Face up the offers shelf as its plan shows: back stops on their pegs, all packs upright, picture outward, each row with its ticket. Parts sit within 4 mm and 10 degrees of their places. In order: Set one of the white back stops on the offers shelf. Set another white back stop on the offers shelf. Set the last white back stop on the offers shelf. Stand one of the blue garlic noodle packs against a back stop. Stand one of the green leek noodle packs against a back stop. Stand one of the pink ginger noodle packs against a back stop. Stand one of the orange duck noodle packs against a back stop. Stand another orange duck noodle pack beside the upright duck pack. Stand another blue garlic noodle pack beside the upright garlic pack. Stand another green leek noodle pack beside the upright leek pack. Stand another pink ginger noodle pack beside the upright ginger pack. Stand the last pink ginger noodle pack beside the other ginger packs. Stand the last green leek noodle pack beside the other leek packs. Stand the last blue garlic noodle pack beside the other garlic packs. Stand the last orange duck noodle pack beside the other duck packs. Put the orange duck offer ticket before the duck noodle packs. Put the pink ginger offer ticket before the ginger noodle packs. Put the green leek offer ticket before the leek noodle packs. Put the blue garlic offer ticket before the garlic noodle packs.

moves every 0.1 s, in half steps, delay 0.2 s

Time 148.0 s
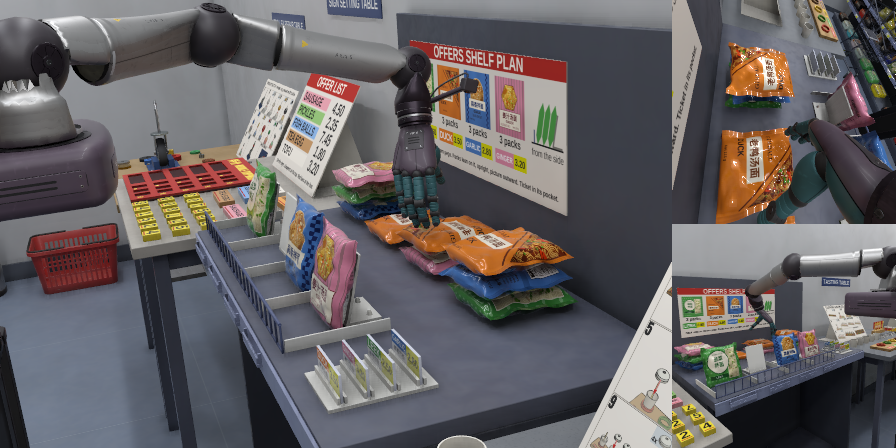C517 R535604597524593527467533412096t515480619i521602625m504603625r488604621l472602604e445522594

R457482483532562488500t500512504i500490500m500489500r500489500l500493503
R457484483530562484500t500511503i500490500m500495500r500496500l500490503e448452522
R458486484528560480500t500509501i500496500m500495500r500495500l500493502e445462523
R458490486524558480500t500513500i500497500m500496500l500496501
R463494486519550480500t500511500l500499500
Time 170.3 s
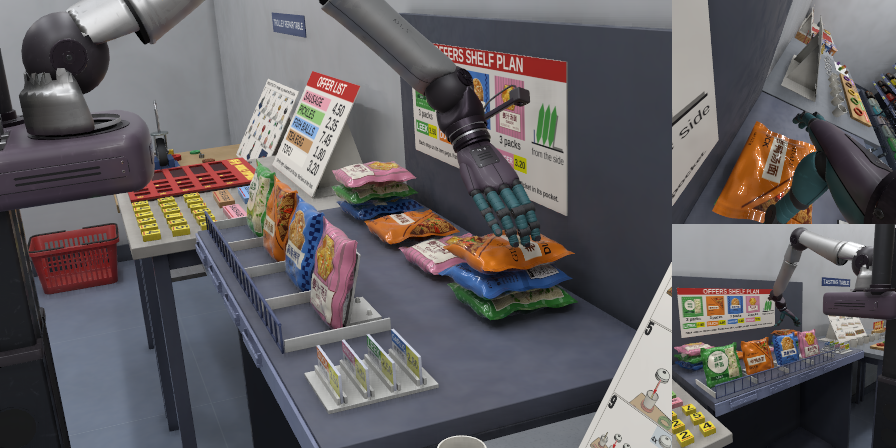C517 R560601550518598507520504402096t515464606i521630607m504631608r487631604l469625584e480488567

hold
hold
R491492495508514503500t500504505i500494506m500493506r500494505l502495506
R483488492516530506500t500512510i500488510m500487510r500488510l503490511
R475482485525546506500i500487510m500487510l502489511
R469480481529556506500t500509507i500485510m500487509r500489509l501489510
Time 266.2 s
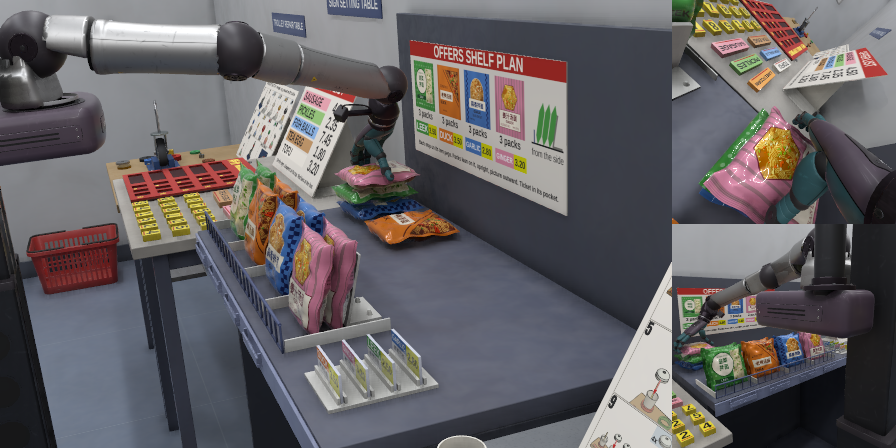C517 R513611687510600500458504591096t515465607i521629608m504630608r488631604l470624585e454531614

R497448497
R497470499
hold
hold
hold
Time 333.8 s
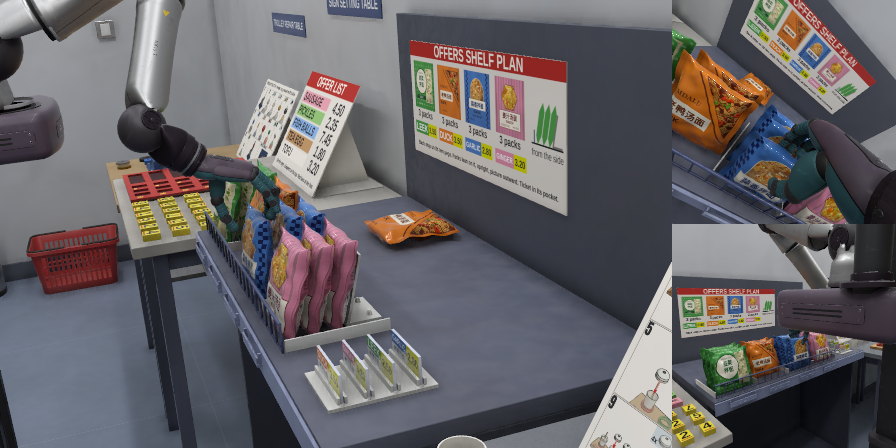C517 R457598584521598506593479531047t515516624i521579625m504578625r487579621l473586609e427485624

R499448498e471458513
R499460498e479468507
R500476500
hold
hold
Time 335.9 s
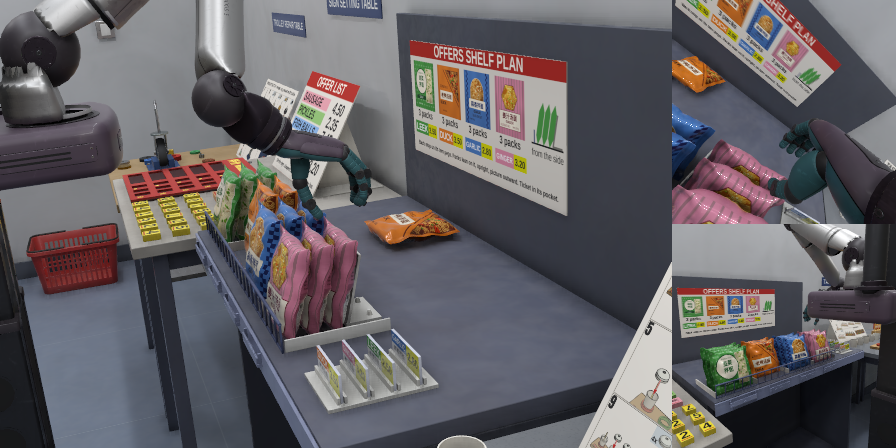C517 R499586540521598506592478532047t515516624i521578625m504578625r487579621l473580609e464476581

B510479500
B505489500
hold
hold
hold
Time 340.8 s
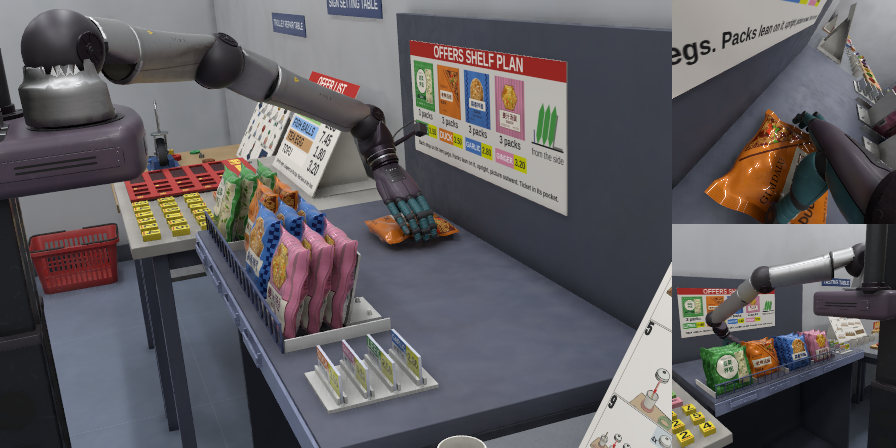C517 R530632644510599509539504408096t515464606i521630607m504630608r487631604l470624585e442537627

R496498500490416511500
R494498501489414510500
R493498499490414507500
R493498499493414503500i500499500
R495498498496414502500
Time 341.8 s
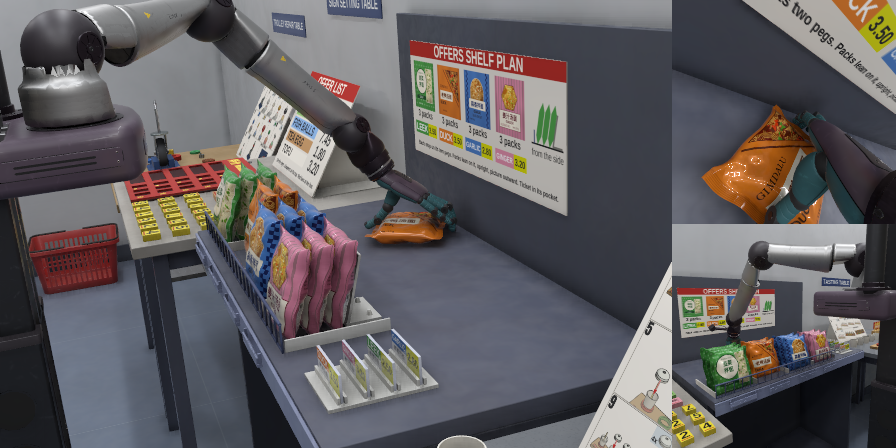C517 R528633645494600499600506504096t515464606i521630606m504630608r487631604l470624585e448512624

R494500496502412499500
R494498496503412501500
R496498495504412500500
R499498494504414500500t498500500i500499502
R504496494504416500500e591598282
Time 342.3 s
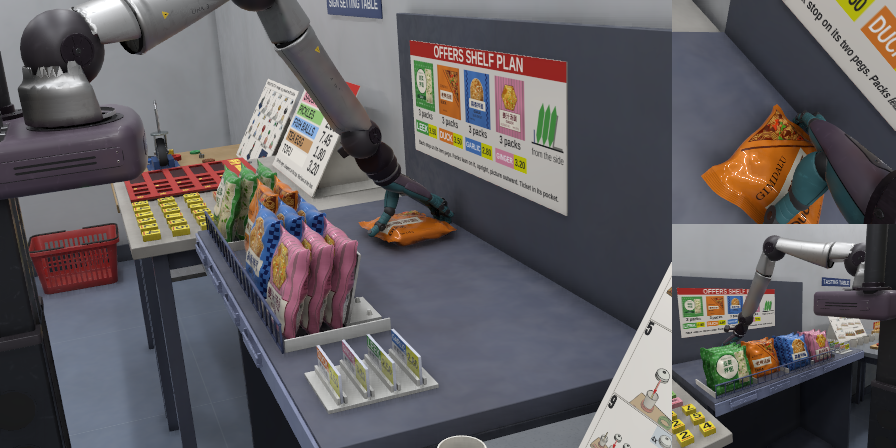C517 R526633645495600495577507563096t516463606i521630606m504630608r487631604l470624585e475505594

R507496492505416497500
R508496490505414497500i500498501
R507496486505414496500
R506498484503414497500t498501500
R500500485502416495500
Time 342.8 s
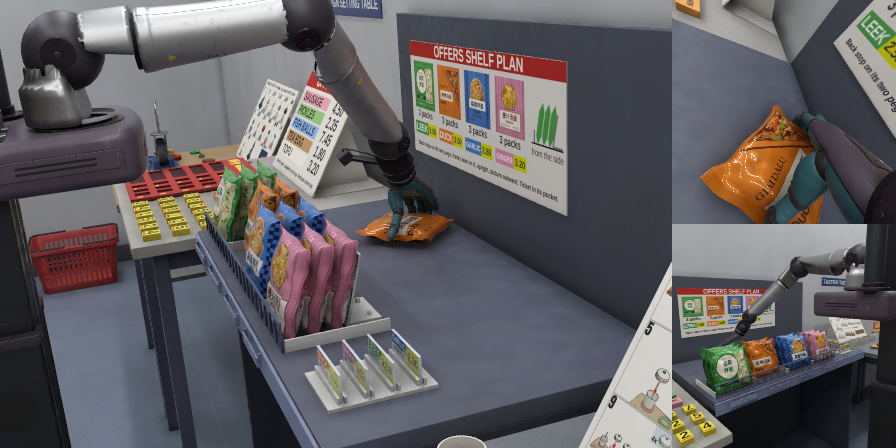C517 R526633645499600494525506597096t515463606i521630608m504630608r487631604l470624585e487528558

R497500488504420494500i500500499
R498500490504430494500i500501499
R497496495504442494500t500500501
R498482496502462495500t501500501
R497462497
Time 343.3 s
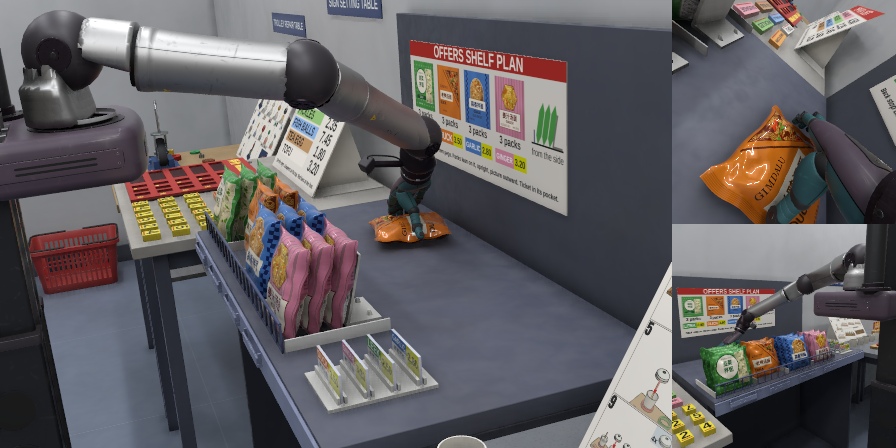C517 R527632643506600498469504595096t514464606i521629607m504630608r487631604l470624585e486541557

R499438498t501500500
R499426498
R499432498
R499448498
R498468496
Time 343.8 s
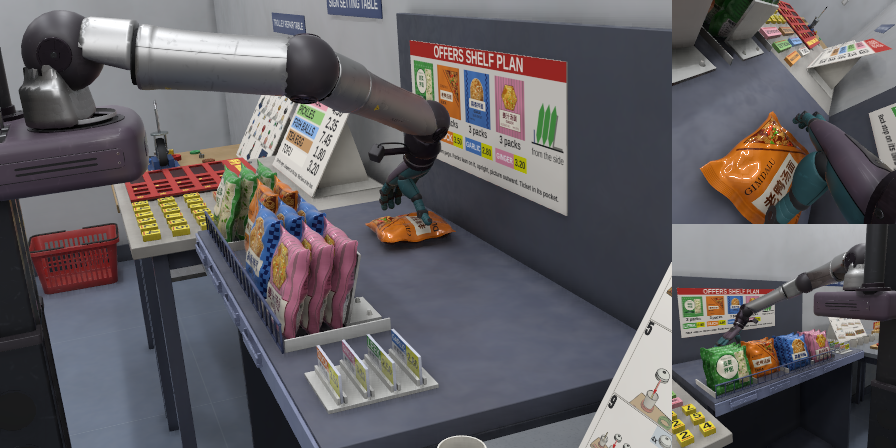C517 R527622643509600499457504590096t515464606i521630607m504630608r487631604l470624585e487534556

hold
hold
hold
hold
R492492497494486496500t500507506i500489509m500489509r500489509l502490510
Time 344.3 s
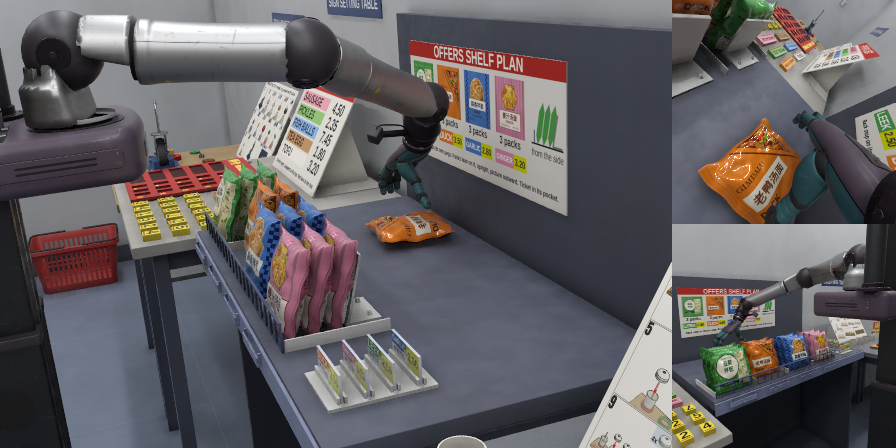C517 R527617643508600499458504590096t515464606i521630607m504630608r487631604l470624585e487532555

R482488495486470493500t500512510i500488510m500488510r500488510l502489511
R474482492479452488500i500488510m500488510r500488510l502488511
R466480489475444483500t500508506i500487508m500488508r500488508l500489508
R463478486473438479500t500505503i500487508m500488507r500487508l500485509
R462480485474436477500t500504502i500487507m500487506r500487506
R462480485476436476500t500504502i500488504m500488503r500488503l500489505e495456527
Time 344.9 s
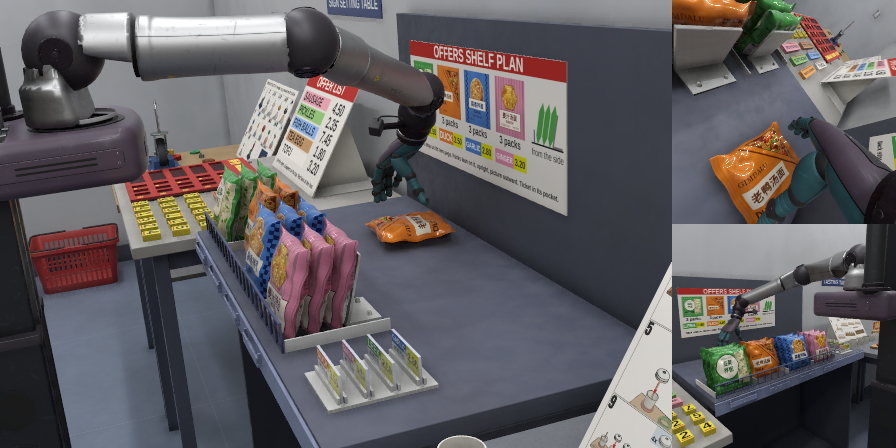C517 R523615641518598491436518575096t515476617i521613620m504614621r487615617l473605602e487525561

R461480483478436475500t500506503i500488502m500489501r500488501l500491503e496458520
R460482481480436472500t500509504i500488500m500488500r500488500l500495502
R462484480484436470500t500510505i500488500m500488500r500489500l499497500
R462484480488436468500t500511503i500489500m500488500r500489500l499500499
R462484480489436467500t500509502i500494500m500495500r500495500
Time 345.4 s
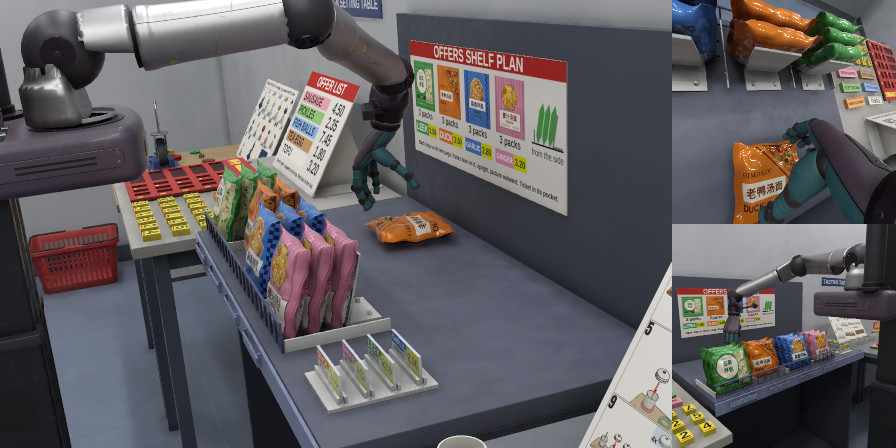C517 R516611638541590489416543533093t515486622i521593625m504595625r487595622l473587610e486514565

R462486480494438468500t500510501i500497500m500495500r500495500e492446488
R464488479497440469500t500513500
R468492479501448473500t500512500
R474496481501456478500t500502500i500497500
R480502485501468484500t501511501i500492500m500496500
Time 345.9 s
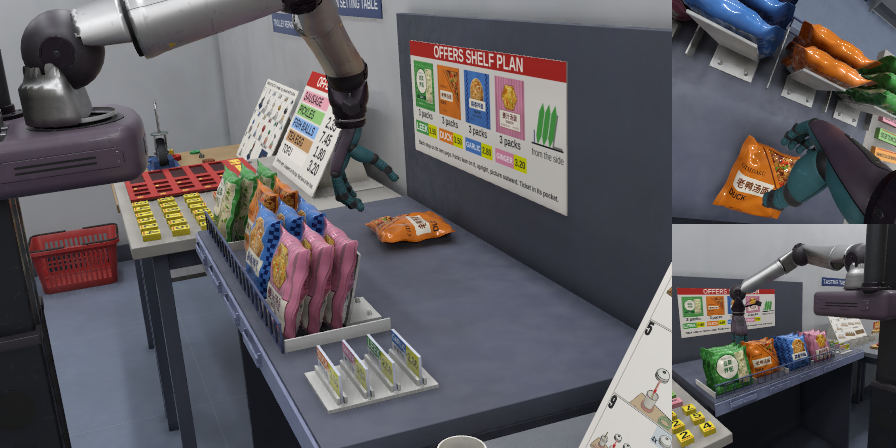C517 R509608635563577508423563492067t515503624i521585625m504585625r488585622l472587609e484502563

R486506489501478488500t500505500i500498500m500499500
R493506494502488495500t501515499i500495500m500497500
R496502495501494497500t500498499i500505500m500502500
hold
hold
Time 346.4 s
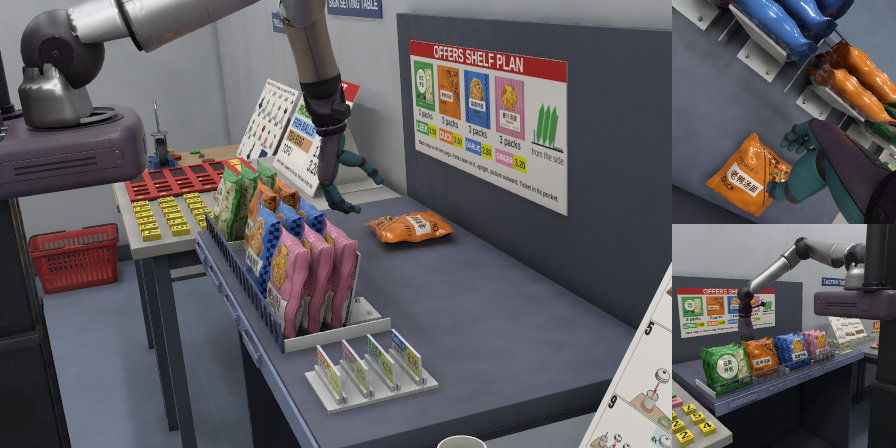C517 R506608633567571522433571479050t515516624i521579625m504582625r488585622l472587609e484499562

R499498498
hold
hold
R504526500
R512554503e509546516
R515576504e511560519
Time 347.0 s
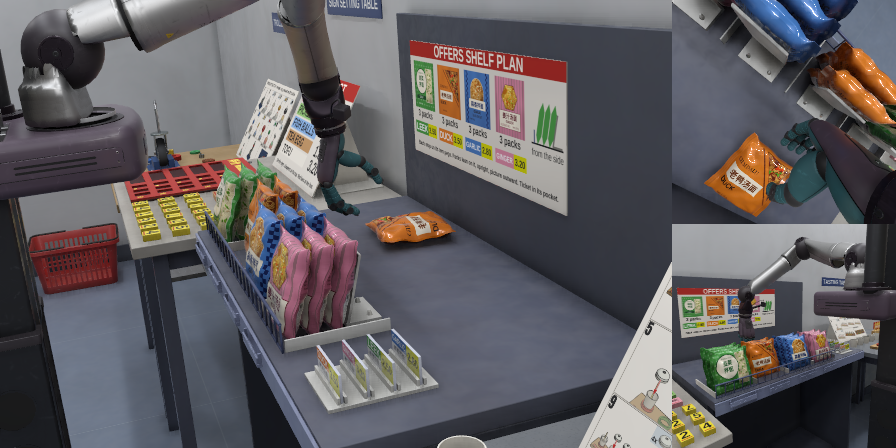C517 R506608633567571522433571478059t515510624i521584625m504584625r488585622l472587609e484499562

R518578505e510566522
R528560507
R538536511
R551516514
R555504514
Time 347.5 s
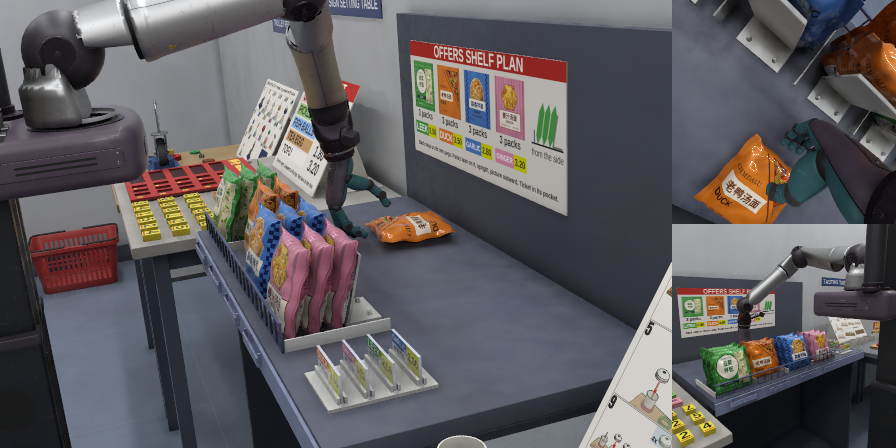C517 R511622635567571522433571478059t515510624i521584625m504584625r488585622l472587609e486511566

R559500517
R557500518
R551498516502500495500e500524513
R543494511502500490500e500516509
R530492508503500488500
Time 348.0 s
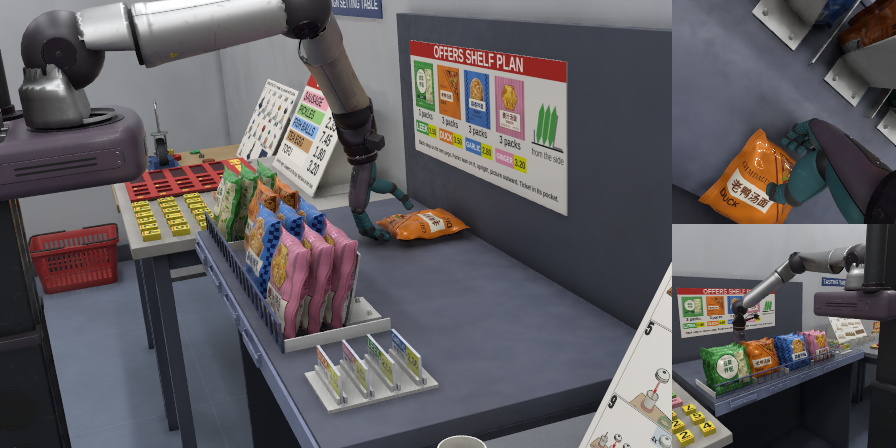C517 R523624639567571522433571478060t515510624i521585625m504584625r488585622l472587609e486517569

R522492505505500487500
R512494503504500489500
hold
hold
hold
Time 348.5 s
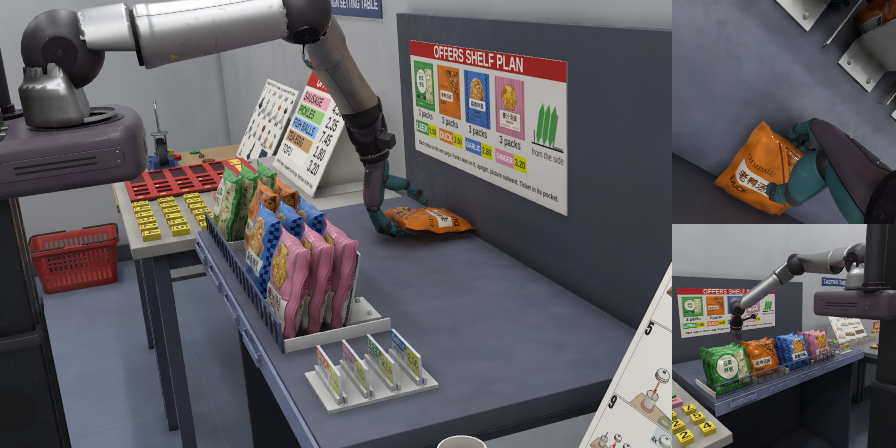C517 R529623641572565523438576480060t515510624i521585625m504585625r487585622l472587609e486517570

hold
Rt500506500i500495500m500495500l500494500
Rr500500499
Ri500495500m500495500r500501500l500499500
Rt500504500i500495500m500495500r500501500
Rt500503500i500495500m500495500
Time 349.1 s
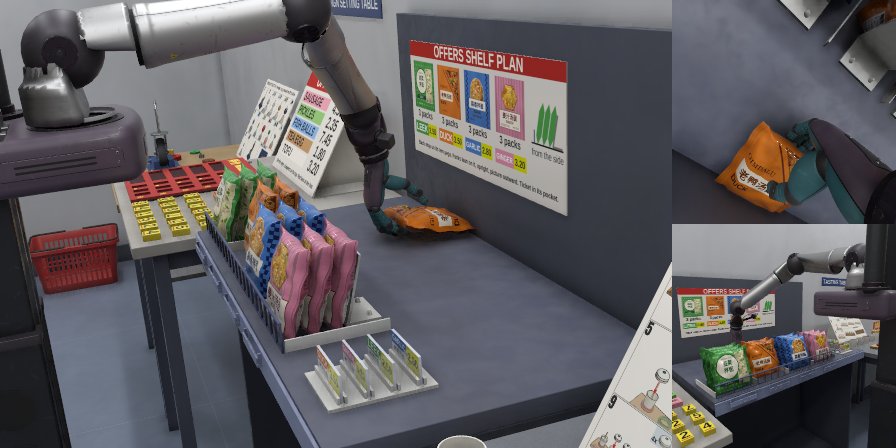C517 R529623641573564523439576480051t515514624i521581625m504581625r488585621l472583609e486516570

Rt500503500i500495500m500501500
Rt500503500i500495500m500502500
Rt500503500i501500500
Rt500503500i500501500
Rt500503500
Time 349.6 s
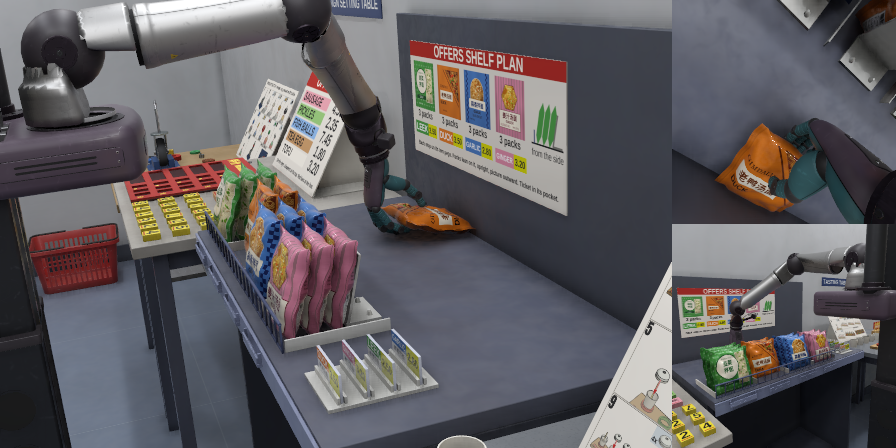C517 R529623641573564523439576480044t515519624i521575626m504579626r487586622l472585609e486516570

hold
Rt499503500
Rt500502500i500497500m500498500l500498500
Rt501512498i500491499m500495499r500498500
Rt502523493i500485497m500492498r500496500l500497501
Rt503528490i500483496m500492498r500495500l500497501
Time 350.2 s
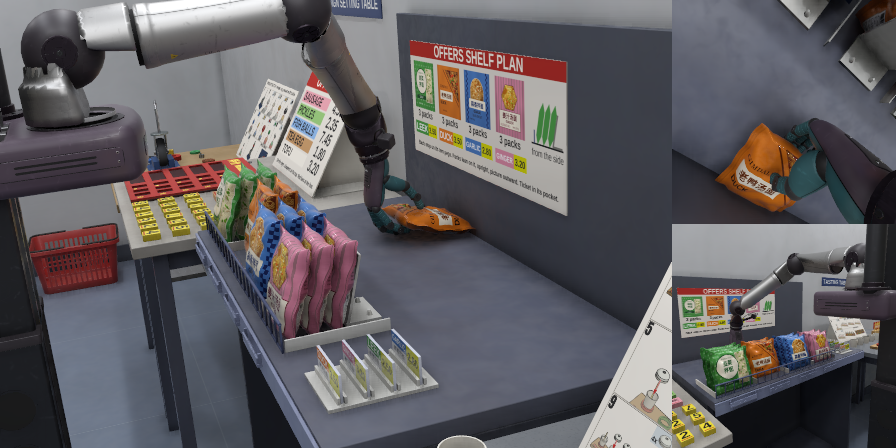C517 R529623641573564523439576480037t515525624i521575626m504578625r487586622l473583609e486516570

Ri500483496r500495500
Rt502527490i499479495m500490498r500495500l500499500
R498498496r500495500
R498496496t502527490r500495499
R493484494498500505500r500495499
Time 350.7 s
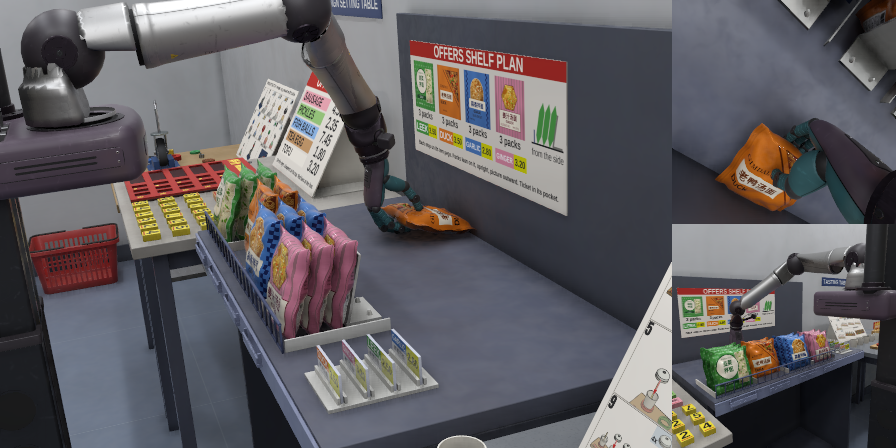C517 R529623641573564523439577480031t515528623i521574625m504575625r488578622l473581610e486516570

R481462493494500516500
R472438491492500526500
R464420488489500534500t503529489
R460410485489500538500t503530488i500479495m500490498e501474482
R458404484487500539500e500476485
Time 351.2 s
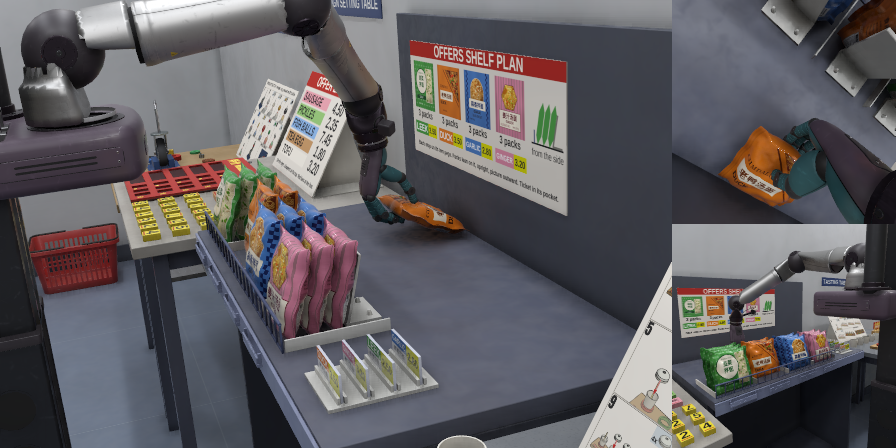C517 R525615640565573521430568477030t515528624i520573625m504574625r487575621l473581610e486512567

R455398483490500535500
R453392484492500530500
R450386483493500523500
R450380483494500516500
R454386482494500511500e486442475
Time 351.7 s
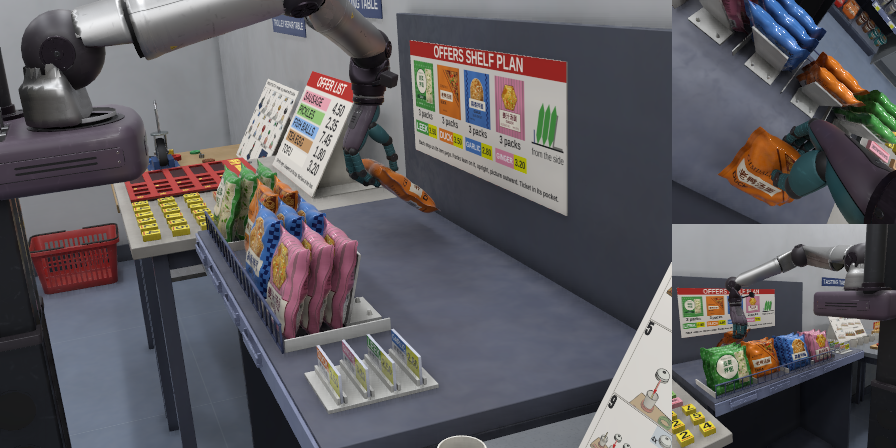C517 R514594637545588515416547473030t515528624i521573626m504573625r487575621l473581610e485504563

R459398484497500508500
R466420485498500505500
R475442489
R483462492499500503500
hold
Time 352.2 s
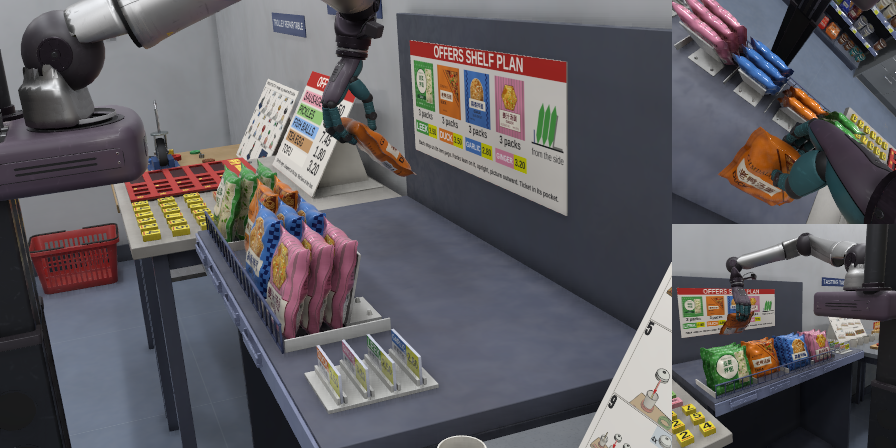C517 R506575634540591513414542471030t515528624i521572626m504573625r487575621l473581610e482493558

hold
hold
hold
B498503500
B492511500
B484522499
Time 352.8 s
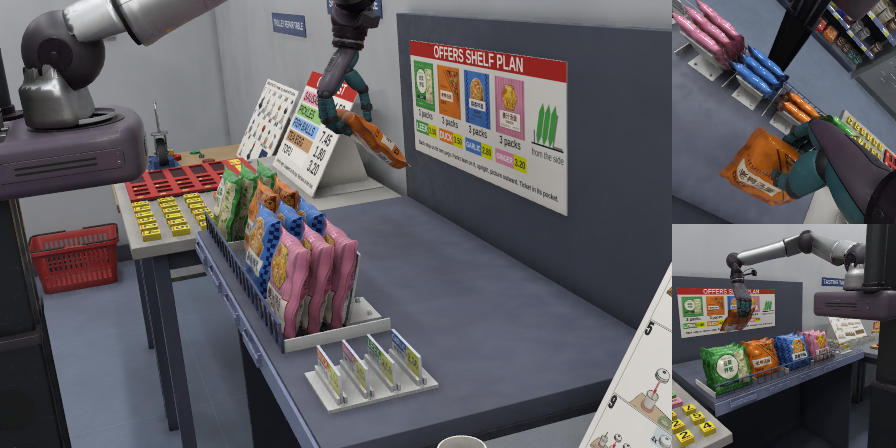C517 R505573633539591513413541471030t515528624i521572626m504573625r487575621l473581610e481492558

B475533499
B469542499
B465547499
B464549499
B465548499
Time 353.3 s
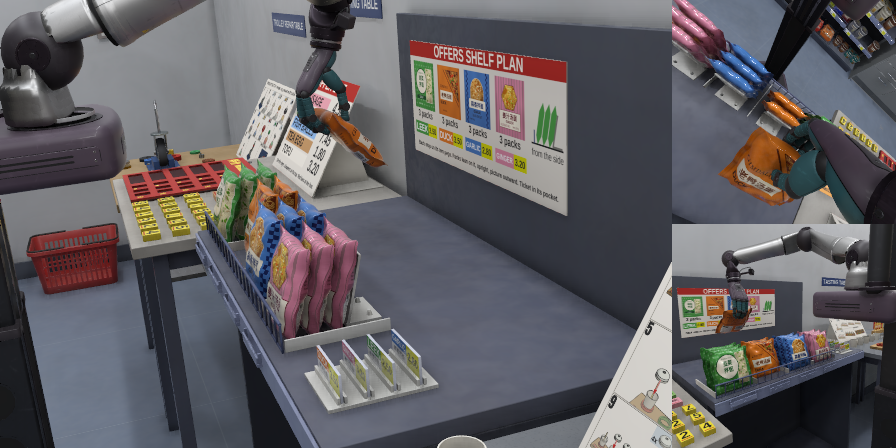C517 R489572644539591513413541472030t515528624i521572626m504573625r487575621l473581610e463491571

B468544498
B473536498
B480527499
R501498493 B489515500
hold
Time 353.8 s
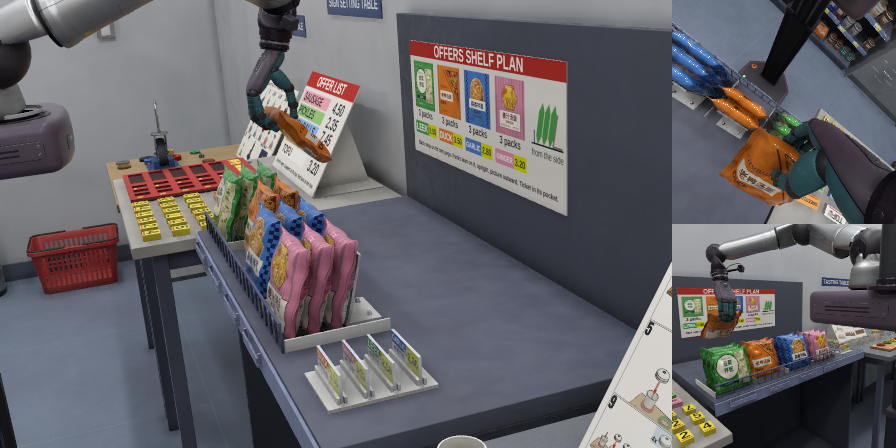C517 R466573661539591512413541472030t515528624i521572626m504573625r487575621l473581610e441492586

hold
hold
hold
hold
hold
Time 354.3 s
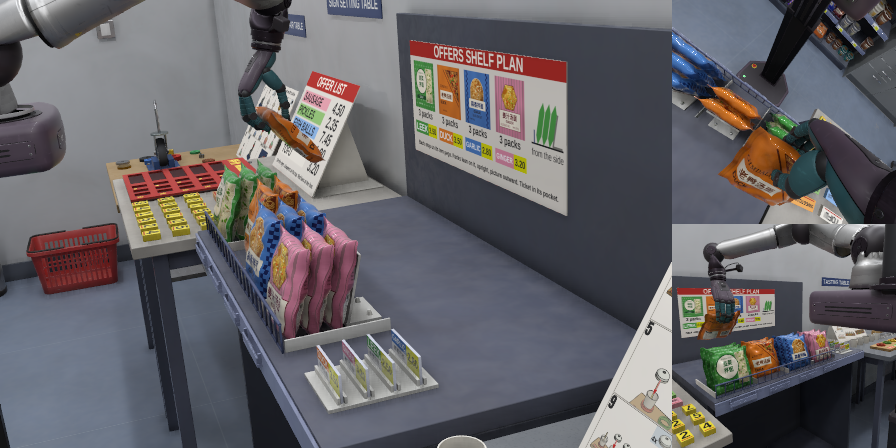C517 R465573661539591512413541472030t515528624i521572626m504573625r487575621l473581610e440492587

hold
hold
R494492492499518503500
R489488485499536507500
R487482477499554512500
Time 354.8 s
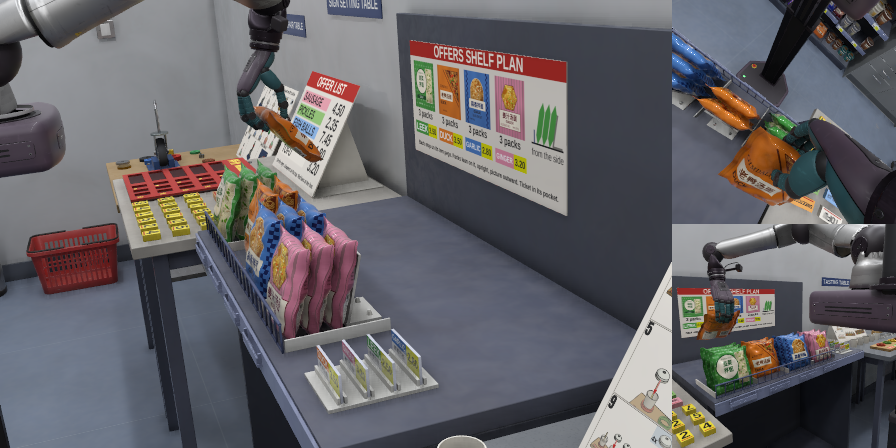C517 R464573662539592511412540474030t515528624i521572626m504573625r487575621l473581610e440491587

R486480474500564513500
R485478472500570513500
R484480470502574514500e496490453
R484480470504574514500
R485482467505574515500
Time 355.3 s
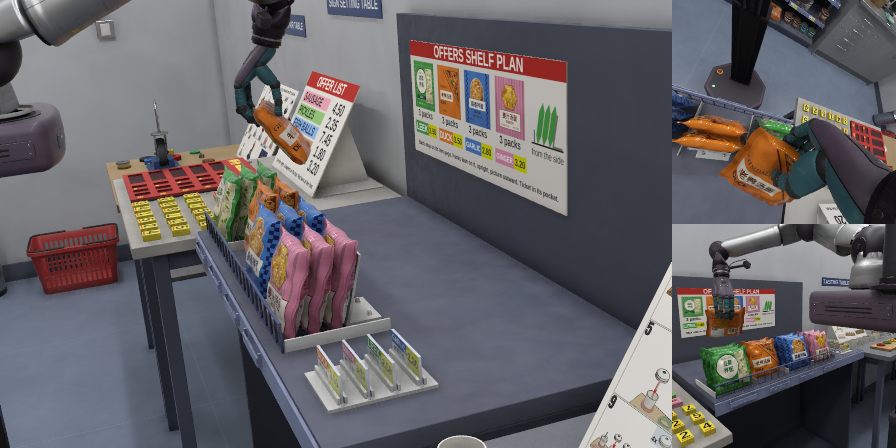C517 R461569656531595494407532516030t515528624i521572626m504573625r487575621l473581610e439488580

R485480467507574515500
R485482467509574514500
R485484467510574513500
R485486467511574510500
R484486466513574509500
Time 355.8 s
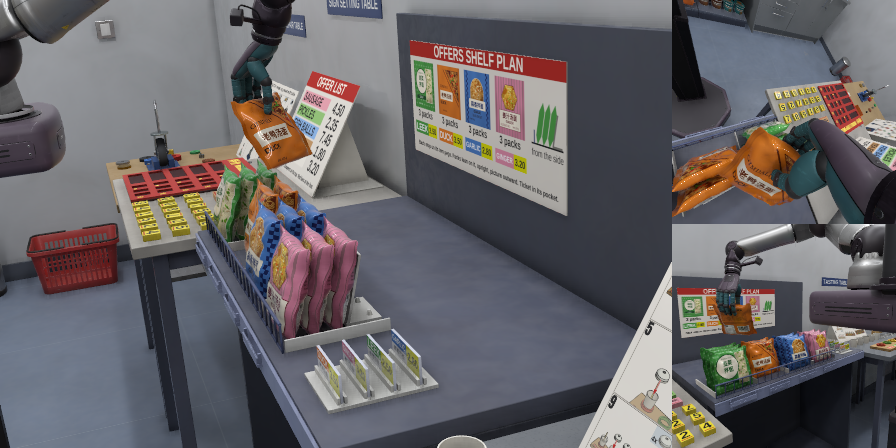C517 R458566650516598486426521564030t515528624i521572626m504573625r487575621l473581610e435483567

R484488466513574509500e458466427
R484488466514574507500e452464430
R484490466514574507500i499480494m501491497r500498501e444458436
R483492464515574504500e437448445
R483494464516574501500e432442457
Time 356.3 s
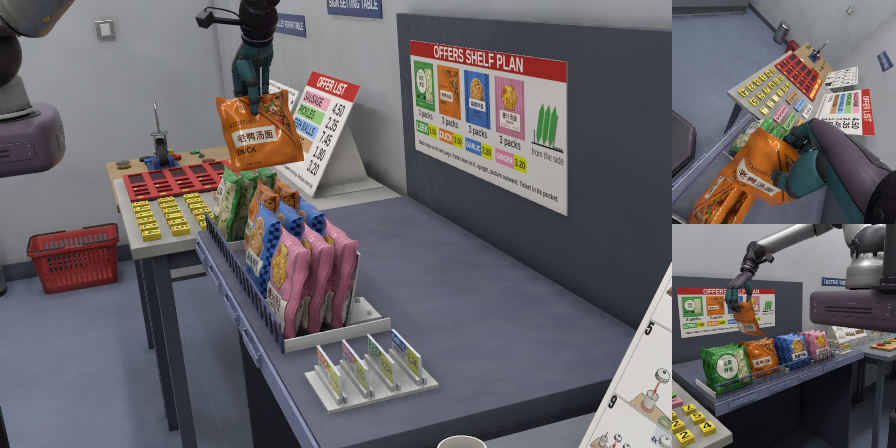C517 R454564643503599490470510595030t515528624i521572626m504573625r487575621l473581610e425475552

R483496464515574500500r500497500e427438470
R481498465514574498500
R480500465516574497500
R480502465515574495500t503531488r500496499
R479506468515574493500
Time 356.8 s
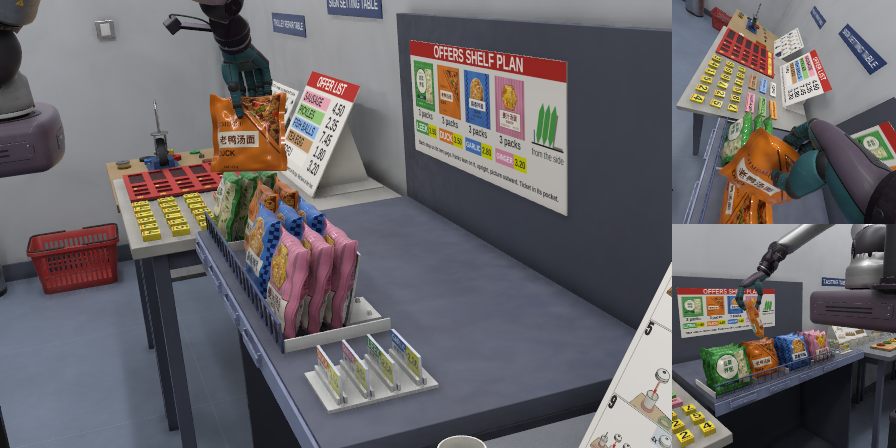C517 R451563636500600501524499597030t515528624i520572625m504573625r487574622l473581610e410462546

R479510468514574491500
R479516468513572490500
R480522467510572489500
R480530467509574487500e482466614
R482542466509574485500e520494601
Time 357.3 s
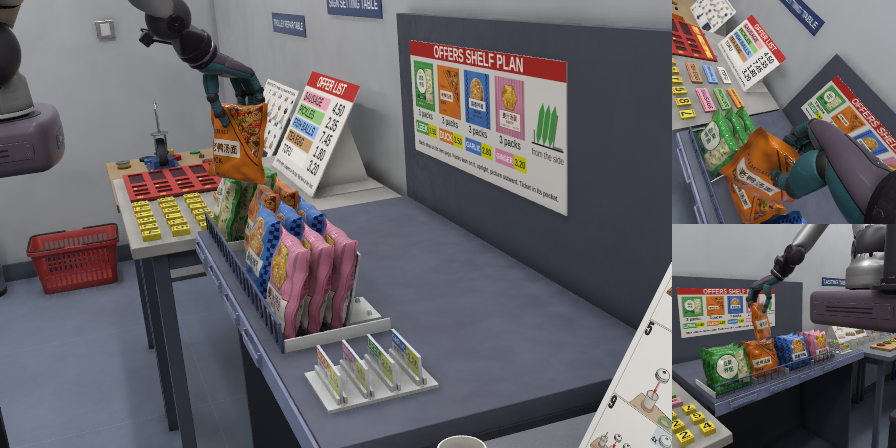C517 R447566630508599510570488570030t516528624i520572625m504572625r487573622l473581610e396447562

R482568466505566487500
R485590467502554490500
R487600477499534494500
R491594486498518496500
R493574494
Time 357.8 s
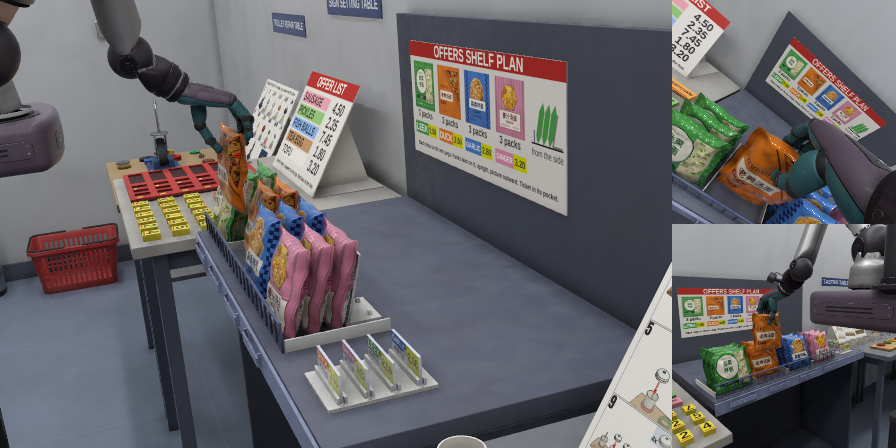C517 R444580624520598508592478532030t516528624i520572625m504572625r487573622l473581610e411454578

R495550498
R496528500
hold
hold
Rt501531488
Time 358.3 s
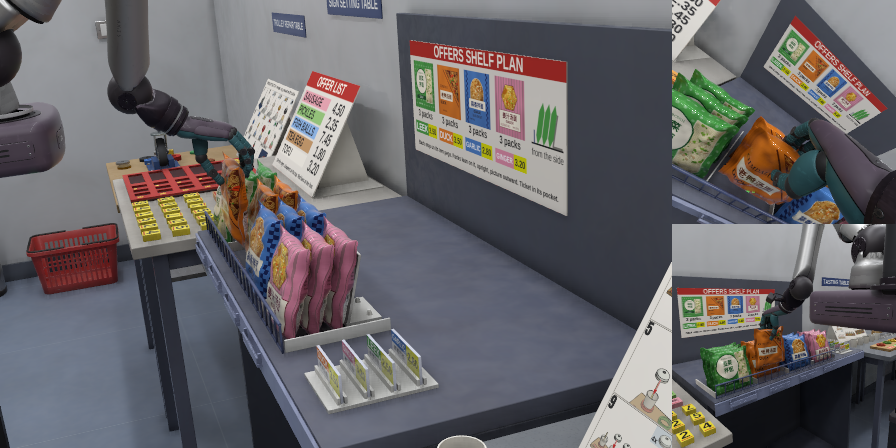C517 R444591623521597507593478530030t516528624i520572625m504572625r487573622l473581610e424466581

R497498499
hold
R497508499498498501500
R499524498495498504500
R501542497494496505500
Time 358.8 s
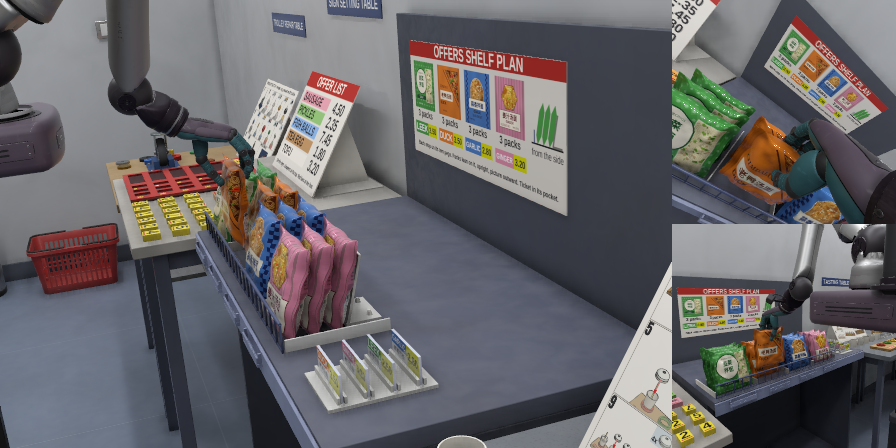C517 R444592624521597507593478530030t515527624i520572625m504572625r487573622l473581610e424466581

R499554498494496505500
R499554498
R497548499e538558507
R499538498
R498526496
